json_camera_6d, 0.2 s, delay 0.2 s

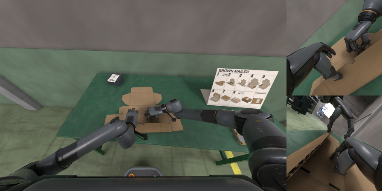R 36 172 717, -41 62 67, -91 -23 -35, 0, tips 23 43 81, 23 47 124, 6 44 75, -13 40 67. L -54 159 638, 1 37 93, -5 93 -36, 69, tips 17 -4 124, 27 -90 125, 6 -90 124, -17 -91 121. Base. Head 0 49. Camera 667, 0 -66 -75
{"right": {"position": [0.036, 0.172, 0.717], "rotation": [0.061, 0.751, -0.658, -0.909, -0.231, -0.348], "gripper": 0.000, "thumb": [0.023, 0.043, 0.081], "index": [0.023, 0.047, 0.124], "middle": [0.006, 0.044, 0.075], "ring": [-0.013, 0.040, 0.067]}, "left": {"position": [-0.054, 0.159, 0.638], "rotation": [0.999, 0.039, -0.027, -0.046, 0.930, -0.364], "gripper": 0.069, "thumb": [0.017, -0.004, 0.124], "index": [0.027, -0.090, 0.125], "middle": [0.006, -0.090, 0.124], "ring": [-0.017, -0.091, 0.121]}, "base": [0.000, 0.000, 0.000], "head": [-0.002, 0.852]}

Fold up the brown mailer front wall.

{"right": {"position": [0.037, 0.180, 0.724], "rotation": [0.062, 0.750, -0.659, -0.913, -0.225, -0.342], "gripper": 0.000, "thumb": [0.023, 0.044, 0.081], "index": [0.023, 0.046, 0.124], "middle": [0.006, 0.044, 0.075], "ring": [-0.013, 0.040, 0.067]}, "left": {"position": [-0.050, 0.166, 0.631], "rotation": [0.998, 0.042, -0.036, -0.053, 0.925, -0.377], "gripper": 0.065, "thumb": [0.018, -0.009, 0.124], "index": [0.028, -0.090, 0.125], "middle": [0.006, -0.091, 0.124], "ring": [-0.016, -0.091, 0.121]}, "base": [0.000, 0.000, 0.000], "head": [-0.005, 0.854]}
